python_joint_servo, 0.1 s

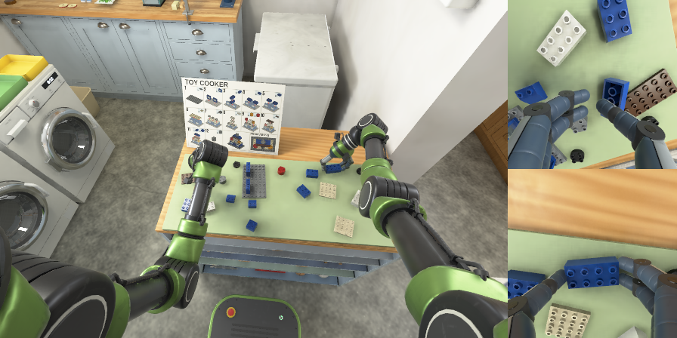R joints 11 46 36 36 -99 66, 684 -276 34, 0 0 -100, 23 -97 0, 61, tips 0 -39 145, 12 38 146, -12 38 146. L joints -7 9 102 -36 -92 -119, 542 226 70, 0 0 -100, 49 87 0, 8, tips 0 14 145, 12 -12 146, -12 -12 147. Torso joints 715. Base. Camera 106 6 829, 56 5 -83, 9 -100 0
right.servo_j([0.198, 0.804, 0.626, 0.634, -1.729, 1.147])
right.gripper.move(0.061)
right.move_thumb(0.000, -0.039, 0.145)
right.move_index(0.012, 0.038, 0.146)
right.move_middle(-0.012, 0.038, 0.146)
left.servo_j([-0.128, 0.151, 1.772, -0.635, -1.608, -2.081])
left.gripper.move(0.008)
left.move_thumb(0.000, 0.014, 0.145)
left.move_index(0.012, -0.012, 0.146)
left.move_middle(-0.012, -0.012, 0.147)
torso.move(0.715)
base.move(0.000, 0.000, 0.000)

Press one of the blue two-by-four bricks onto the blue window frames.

right.servo_j([0.198, 0.806, 0.622, 0.634, -1.726, 1.145])
right.gripper.move(0.058)
right.move_thumb(0.000, -0.037, 0.146)
right.move_index(0.012, 0.037, 0.146)
right.move_middle(-0.012, 0.037, 0.146)
left.servo_j([-0.129, 0.156, 1.782, -0.636, -1.621, -2.089])
left.move_thumb(0.000, 0.013, 0.146)
